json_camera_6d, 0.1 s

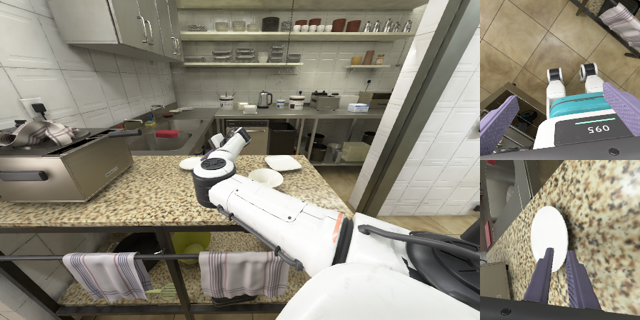R -167 8 767, -66 35 67, 51 86 5, 20. L -193 61 30, 0 89 46, 70 -33 63, 128. Camera 409, 0 -89 -46
{"right": {"position": [-0.167, 0.008, 0.767], "rotation": [0.551, -0.376, 0.745, 0.513, 0.857, 0.053], "gripper": 0.020}, "left": {"position": [-0.193, 0.061, 0.030], "rotation": [-0.714, -0.320, 0.623, 0.700, -0.327, 0.635], "gripper": 0.128}}

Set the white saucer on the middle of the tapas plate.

{"right": {"position": [-0.169, 0.011, 0.771], "rotation": [0.566, -0.372, 0.736, 0.506, 0.861, 0.047], "gripper": 0.020}, "left": {"position": [-0.193, 0.061, 0.030], "rotation": [-0.714, -0.320, 0.623, 0.700, -0.327, 0.635], "gripper": 0.128}}
